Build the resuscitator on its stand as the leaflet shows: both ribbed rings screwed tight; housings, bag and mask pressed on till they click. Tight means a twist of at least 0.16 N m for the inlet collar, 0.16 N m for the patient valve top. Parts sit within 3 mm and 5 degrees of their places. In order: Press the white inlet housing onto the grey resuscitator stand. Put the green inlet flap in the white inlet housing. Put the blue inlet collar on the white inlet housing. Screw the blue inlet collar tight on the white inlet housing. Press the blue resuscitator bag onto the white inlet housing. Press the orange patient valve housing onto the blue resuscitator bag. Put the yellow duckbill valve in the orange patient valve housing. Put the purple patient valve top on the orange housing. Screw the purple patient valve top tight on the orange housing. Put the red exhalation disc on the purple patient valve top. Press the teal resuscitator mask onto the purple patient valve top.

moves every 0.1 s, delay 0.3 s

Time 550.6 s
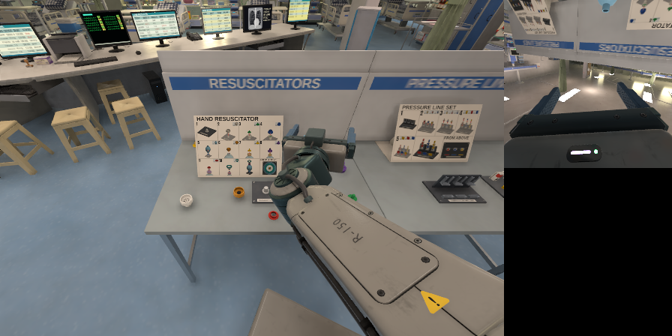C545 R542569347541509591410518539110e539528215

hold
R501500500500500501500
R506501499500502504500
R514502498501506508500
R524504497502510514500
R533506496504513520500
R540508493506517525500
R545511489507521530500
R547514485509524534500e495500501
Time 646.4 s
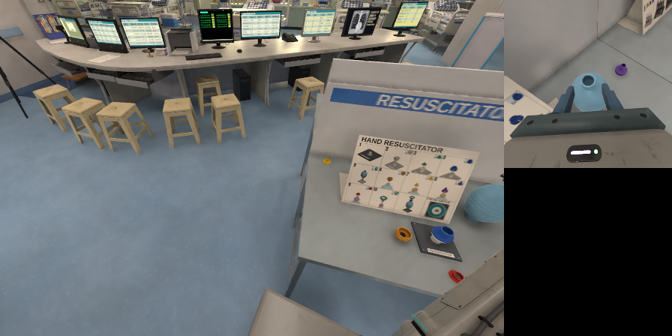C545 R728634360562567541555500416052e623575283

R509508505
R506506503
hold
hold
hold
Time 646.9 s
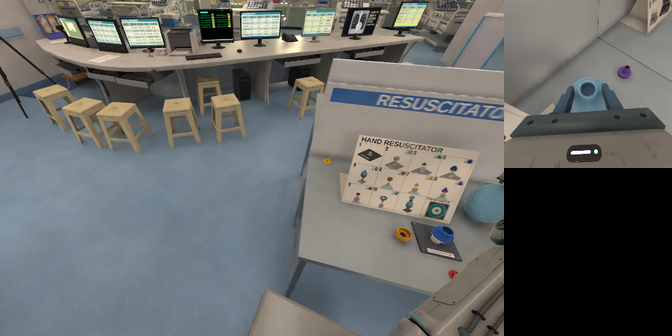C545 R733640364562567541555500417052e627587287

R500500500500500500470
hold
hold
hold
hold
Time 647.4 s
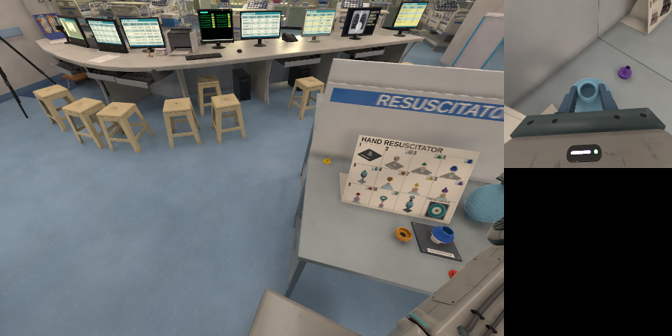C545 R734640364562567541555500417035e627588287

hold
R499491499
R496482495
R486477484
R475480471500499500500
R467482463
R465484460499498500500
R465485460
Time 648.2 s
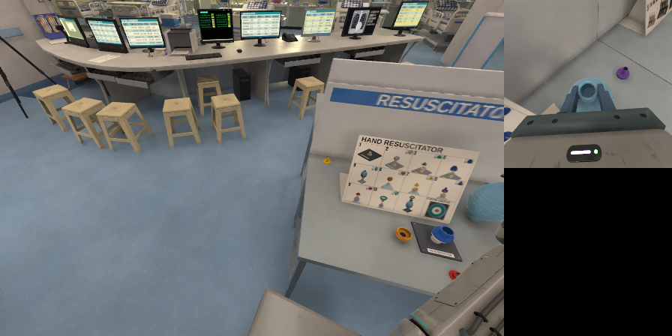C545 R730634359562567541555500417035e623573281

R465484459
R465484459500499500500
R465484460
R466485460500498500500
R465485460
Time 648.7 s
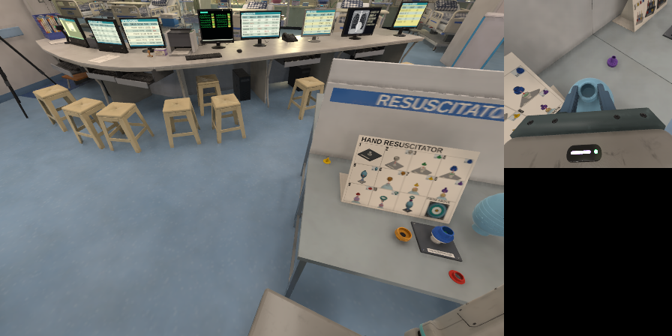C545 R712626338561567542557500418035e609548264

R465485459
R466484461499499500500
R469486464
R474488469500498501500
R482492478
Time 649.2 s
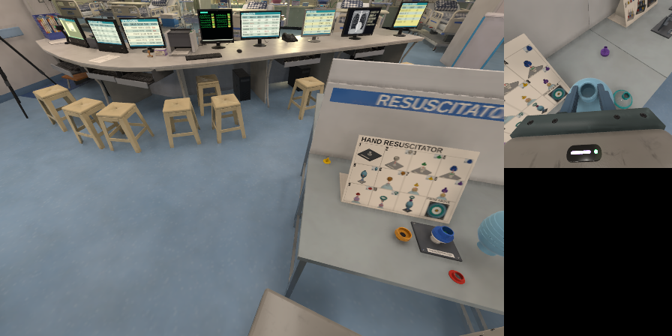C545 R694618317561566544558500419035e593534246

R489494486500499500500
R495497495
hold
hold
hold
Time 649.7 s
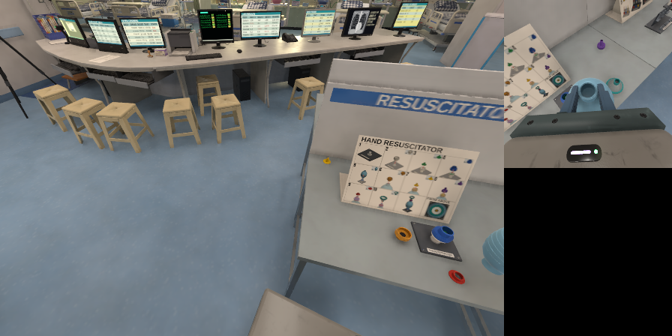C545 R684613305559567545560500420035e584531235

hold
R499499507
R498499516
R495500530
R493500540
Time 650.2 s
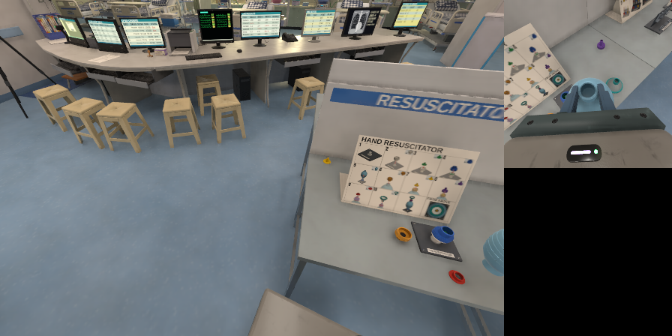C545 R684613305559567545560500420035e584531236

R492500547
R492500548
R492502547e501505534
R493505543e502506531
R495511528501500500500e502506525
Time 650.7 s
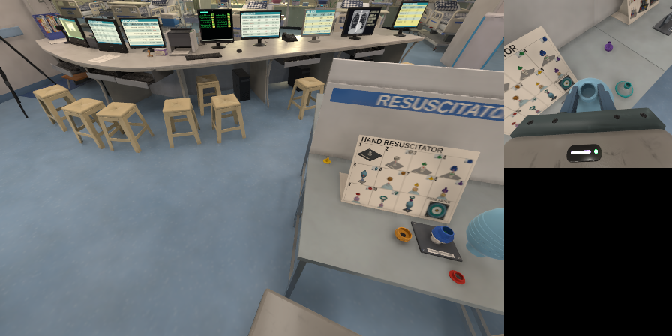C545 R681613323559567544560500420035e583531253

R497516513
R499516502
R500510500
R500504500
hold
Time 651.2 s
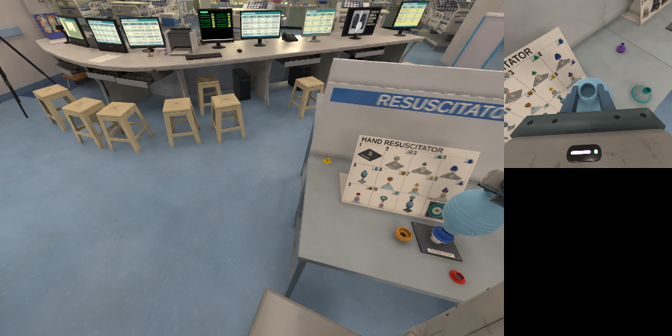C545 R678619338559567545560500420035e585534264

hold
R500504500
R500508500
R500511500
R500510499
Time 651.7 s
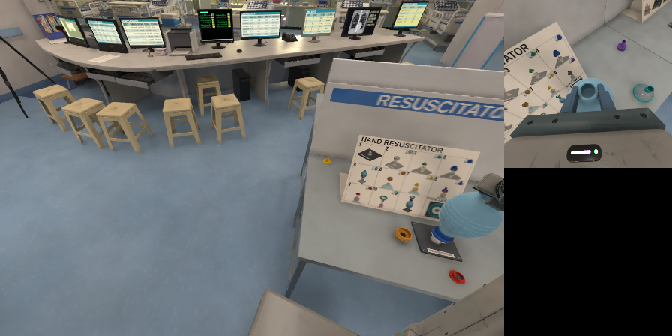C545 R678621338559567545560500420035e585534265

R500509500
R500507500
hold
R501507501
hold
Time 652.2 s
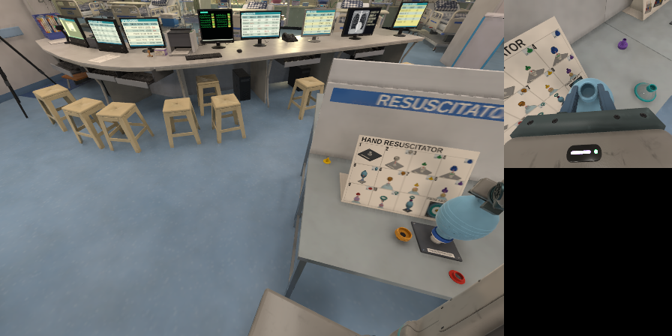C545 R678625338560566545560500420035e586535268

hold
R501505500
R500502500
R500500500
R499499500
hold
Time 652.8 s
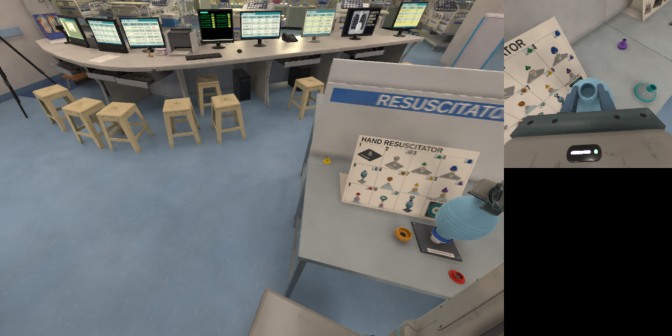C545 R678625338560566545560500420035e585535268

R500498500
hold
hold
R499498500
hold
hold
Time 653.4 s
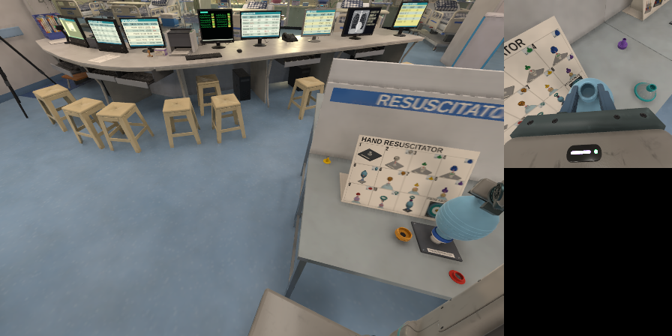C545 R678625338559567545560500420035e585535267

R500499500500500500515
hold
R499500499
hold
R497498498
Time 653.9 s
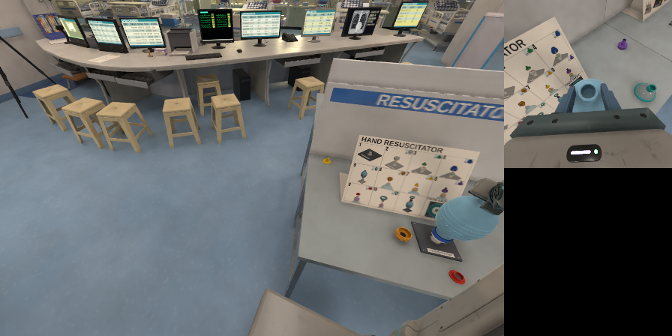C545 R678624338560566545560500420050e585535267

R493494495
R488489491
R482486487499500501500
R478495483499500501512
R475515479499499502500
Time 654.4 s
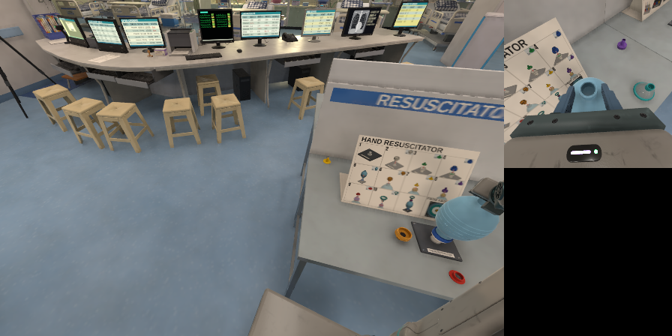C545 R674621335560567545560500420050e582533265

R474533479498499502500
R474541479498499503500
R473542484498498503500
R475542488498499503500
R475543497498499503500
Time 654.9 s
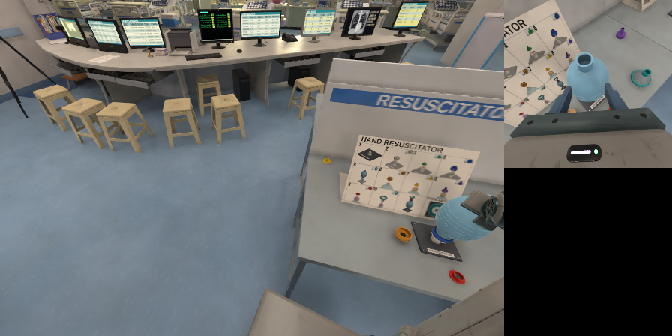C545 R663631326557570544561500421062e575530263

R474543505498499503500
R476543512498499503500
R477542519498499502500
R478539522498499502500
R480533520498499502500
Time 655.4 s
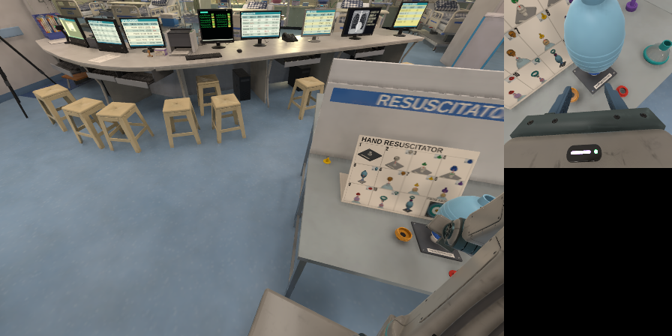C545 R649653325552574543563501422062e578535276

R486525515498499502500
R491517510
R495509506
hold
R499500500
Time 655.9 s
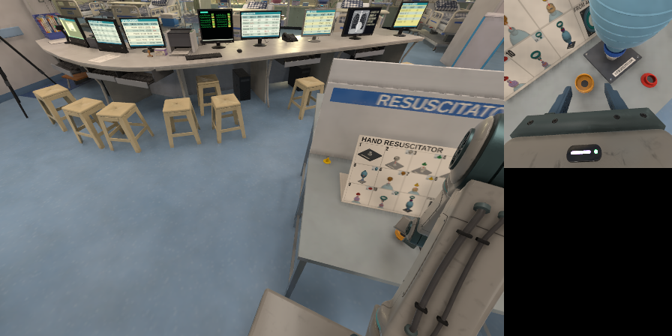C545 R641669334550577541564500423062e578543292

hold
R500500500
hold
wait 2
R502504502
R506508506
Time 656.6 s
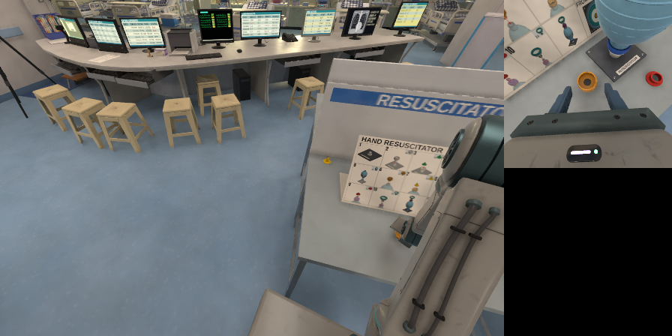C545 R640669335549577541564500423062e578544293

R510514510
R513518512
R512518511
R509514509
R506509506
R504506503
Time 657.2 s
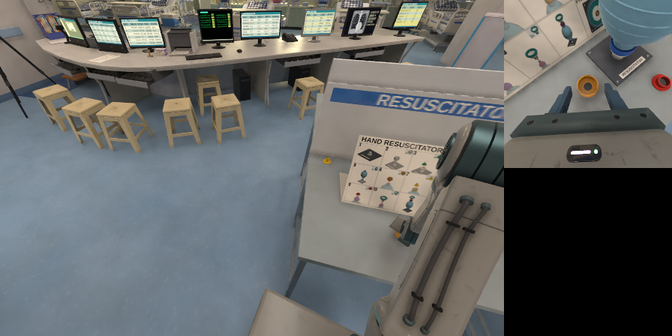C545 R645676339549577541564500423062e584551299

R502503501
R501501500
hold
R500500500500500500472
hold
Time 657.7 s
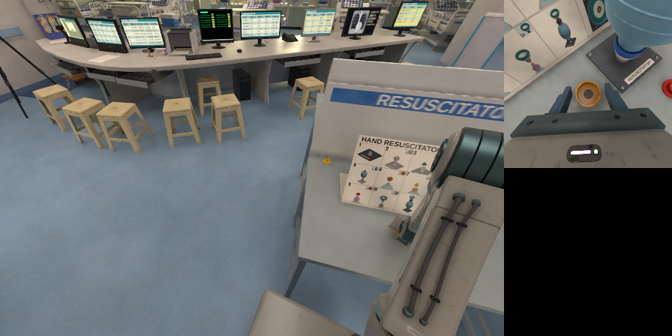C545 R647680341549577541564500423062e586554301

hold
hold
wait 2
R500491500
R500479500
R500465499
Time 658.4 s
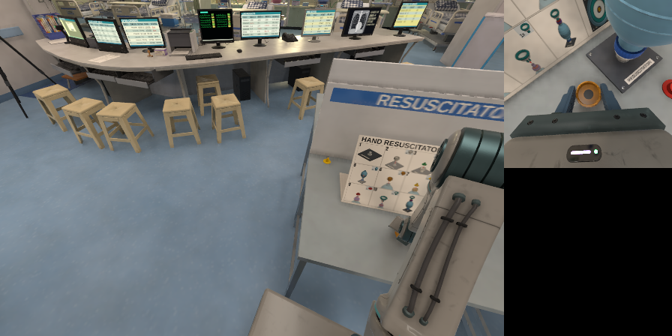C545 R647680341549577541564500423047e586554301

R500455499
R500449500
R500447500
R500447500
R500447500
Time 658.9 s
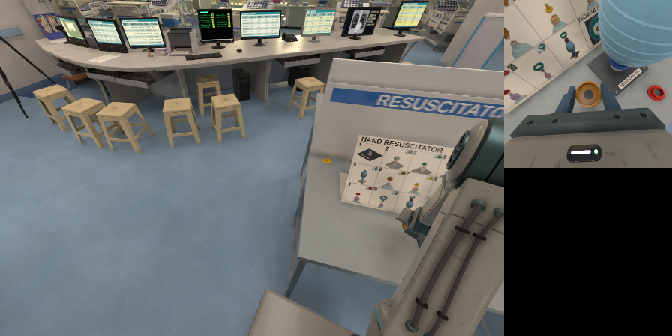C545 R647661341549577541564500423047e579542289

R500447500
R500447500
R501448500
R503449500
R508455499
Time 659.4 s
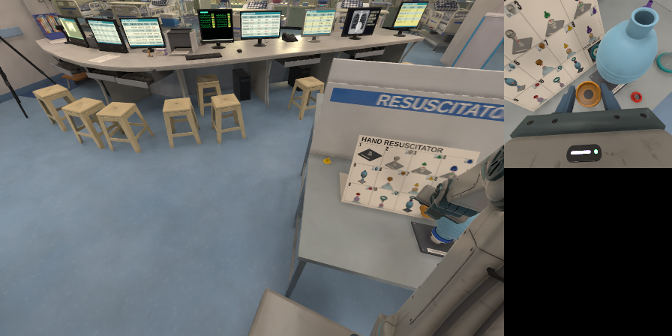C545 R647633341549577541564500423047e568531271

R514462498
R524471498500501500500
R532479497500502500500
R541489496500502500500
R547495495500503500500e527508509
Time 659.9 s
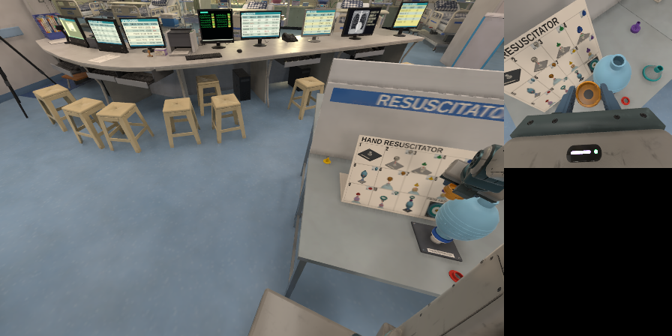C545 R653611340550577541564500423047e565528262

R545499496
R538500496500502499500
R525499497
R515499498
R507499499
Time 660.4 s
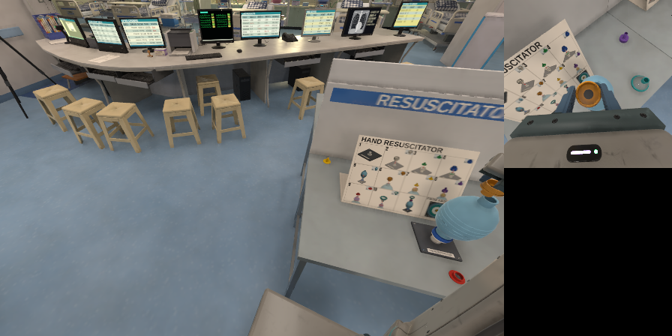C545 R674609338551577539560500420047e577532267

R502500500500501500500
R500500500
hold
hold
hold
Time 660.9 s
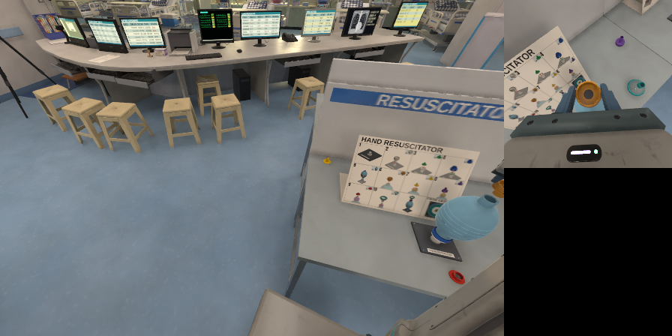C545 R679608338552577538559500420047e580533268

R500505500
R500510500501500500500
R500514500
R500514500501500501500
R500511500
R500507500
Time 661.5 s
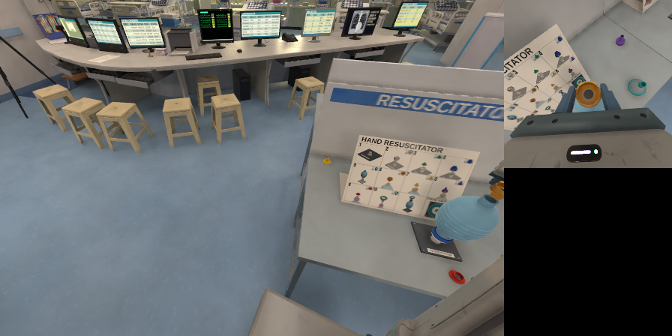C545 R679612338552576538559500420047e581533268

hold
R500501500
hold
hold
hold
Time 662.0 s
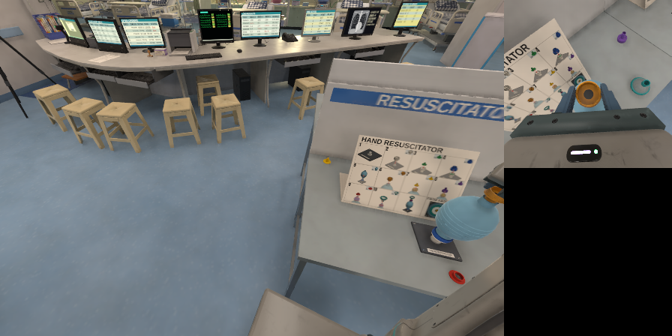C545 R679615338551577539560501420047e582534268

R500503500
R500507500
R500511500
R500511500
R500509500
R499509499
hold
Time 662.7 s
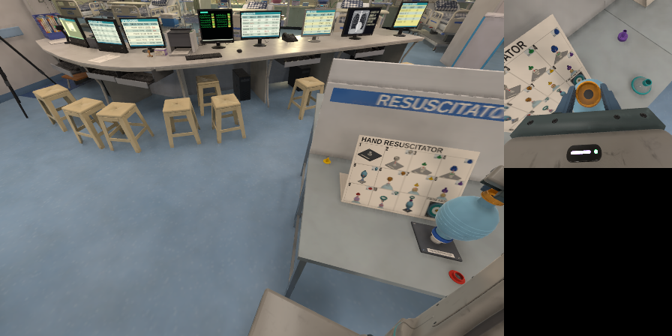C545 R679619338551576539560501420047e584535269

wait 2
R500506500
R500503500
R500501500
R499499499
hold
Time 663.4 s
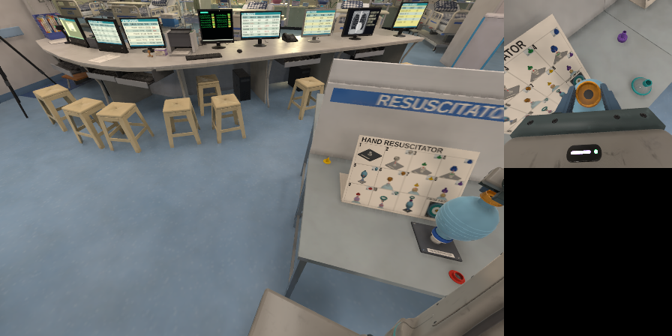C545 R679619338552576539559501420047e584535269

hold
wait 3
R499499500500500500514
hold
hold
R500500500500500501500
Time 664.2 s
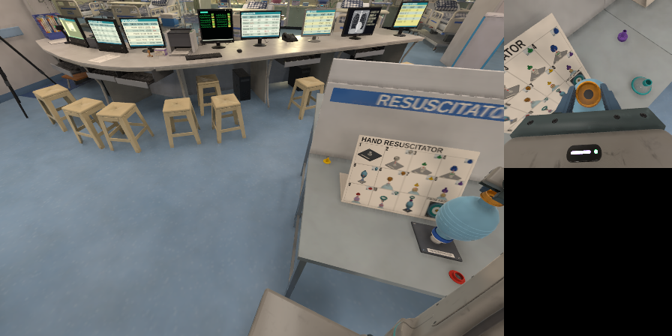C545 R679619338552576539560500420052e583535269

R498497498
R494492496
R489485493
R483480492
R475484500500499500469
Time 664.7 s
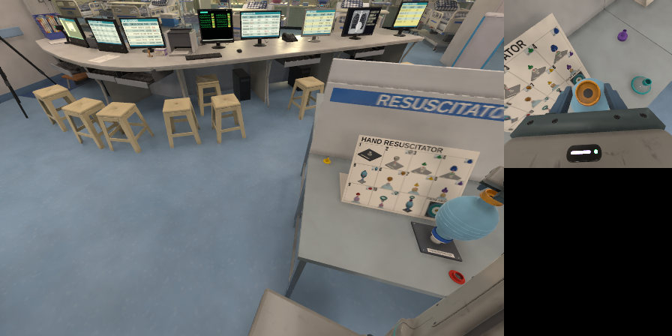C545 R677617337551577539559501420061e582534268

R467497515501497499500
R462507528501496499500
R459512533500496499500
R458512534501496499500
R458513534501495500500
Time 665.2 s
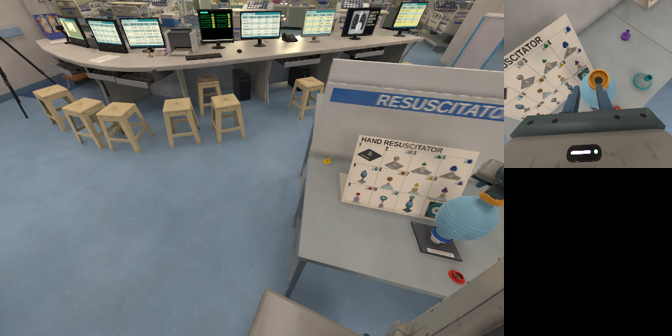C545 R661614343550576542563501422030e572530265

R459513534501495500500
R458513534501495499500
R457513535501495499500
R458513534501496499500
R459513533501496499500
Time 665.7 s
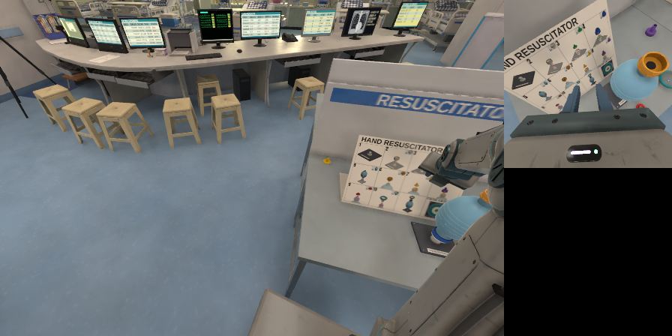C545 R641619359548574547569501427030e564531273

R458513534501495500500
R458512534501495500500
R459512534501496499500
R458513534501496499500
R458513534501495499500
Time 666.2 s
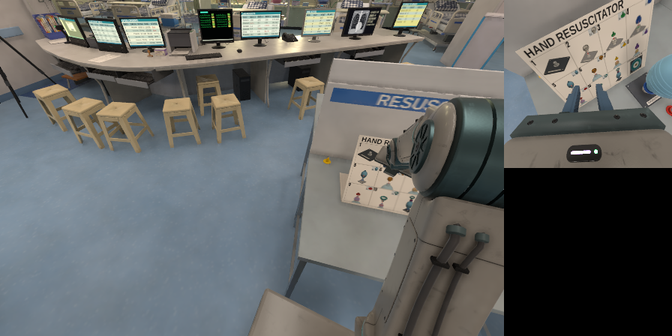C545 R619626377545573552574502433030e553534284

R460513533501495499500
R461513534501495499500
R466516535501495499500
R473519535501496499500
R480522535501496499500
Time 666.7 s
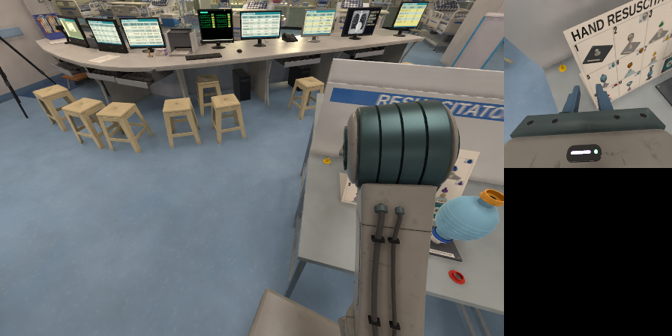C545 R598633395542571556580501440030e540541296

R487524535501495499500
R496527535502495500500
R503530536502495500500
R509533536501495499500
R514535536501495499500
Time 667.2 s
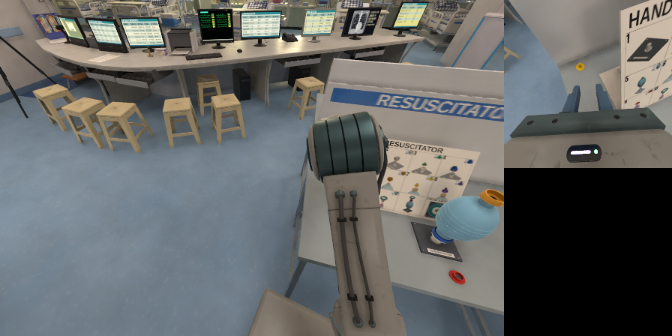C545 R588645413538570561584501446030e537554310

R517536536501496499500
R518536537502495499500
R516534534502495499500
R515529529501496499500
R511521522501497500500
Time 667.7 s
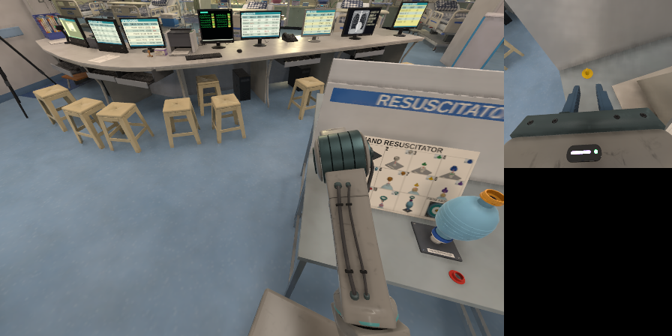C545 R594663432534568565589500453030e548574326

R508513514501498500500
R505506507
R502502503
R500500501
hold
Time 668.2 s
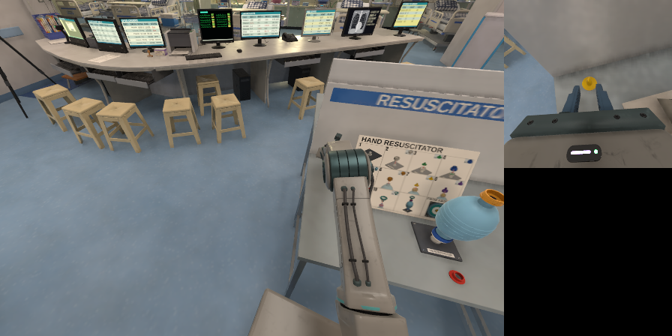C545 R599674442531567567590500457030e557588332

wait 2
R502503503
R504508507
R508514512
R510516515
R509516514
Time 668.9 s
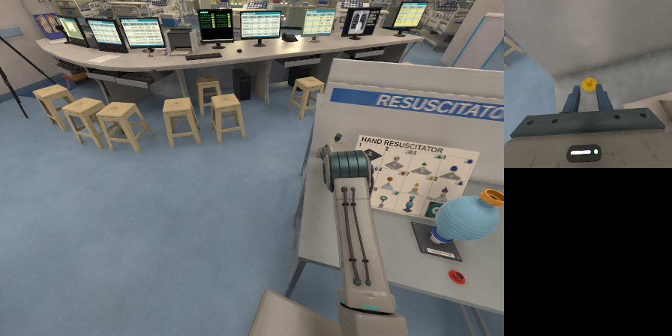C545 R600675444531567567591500458030e558590332

R506513512
R504508509
R503505505
R502502502
hold
